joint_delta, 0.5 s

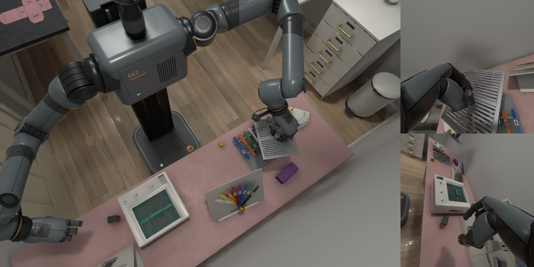R joints -14 52 40 114 91 -98 -46, 390 -485 223, 0 0 -100, 64 76 0, 23, tips 17 19 124, 26 73 125, 6 44 75, -13 40 67. L joints 66 99 -65 121 -114 66 -109, 512 299 244, 0 0 -100, -92 -39 0, 9, tips 17 -30 123, 24 -57 125, 6 -55 124, -13 -42 57. Torso joints 695. Base. Camera 612 -144 1043, -31 23 -92, 54 84 3

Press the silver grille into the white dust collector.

R500500501500501499500501t500500500i500500500m500500500r500500500 L556394485544480530506491t502478493i499511496m500510495r500501500 B500500500
